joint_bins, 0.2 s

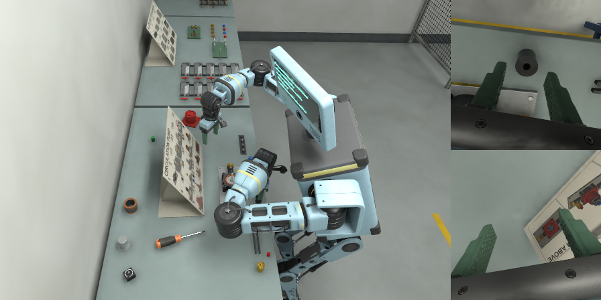R joints 123 51 -99 104 -85 87 -97, 497 -267 122, 0 0 -100, 51 86 0, 76. L joints 104 10 -91 130 81 -94 120, 258 -4 63, -1 0 -100, -1 100 0, 46. Torso joints 428. Base. Camera 402 962 1260, 1 -71 -70, -100 -6 4

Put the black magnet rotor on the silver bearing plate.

128 128 128 128 128 128 128 176 124 128 121 127 120 130 127 108 128 128 128 128
